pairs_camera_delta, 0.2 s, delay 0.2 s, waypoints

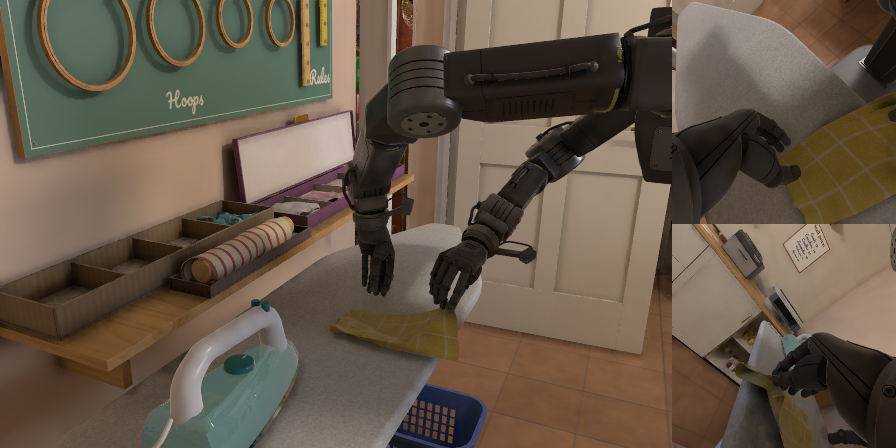R 189 134 962, -40 92 0, -46 -20 -86, 0, tips 14 38 105, 19 45 106, 2 38 105, -11 38 103, -23 40 92. L 76 116 1058, -16 96 -23, -38 -27 -89, 28, tips 12 -19 104, 18 -60 105, 3 -59 106, -11 -60 102, -23 -62 92. Base. Camera 1366, 0 -95 -30

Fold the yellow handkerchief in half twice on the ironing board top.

R: position x=-2 y=-7 z=-3 rotation rx=+0.6 ry=+0.0 rz=-0.9 thumb thumb_x=+2 thumb_y=+24 thumb_z=-11 index index_x=-3 index_y=-16 index_z=-7 middle middle_x=+2 middle_y=-5 middle_z=-3 ring ring_x=+0 ring_y=+1 ring_z=+0 little little_x=+0 little_y=+1 little_z=+0 | L: position x=+0 y=+0 z=-1 rotation rx=+0.9 ry=-0.1 rz=-0.3 grip=+1 thumb thumb_x=+0 thumb_y=+0 thumb_z=+0 index index_x=+0 index_y=+0 index_z=+0 middle middle_x=+0 middle_y=+1 middle_z=+0 ring ring_x=+0 ring_y=+1 ring_z=+0 little little_x=+0 little_y=+1 little_z=+0 | base forward=+0 left=+0 turn_left=+0.0
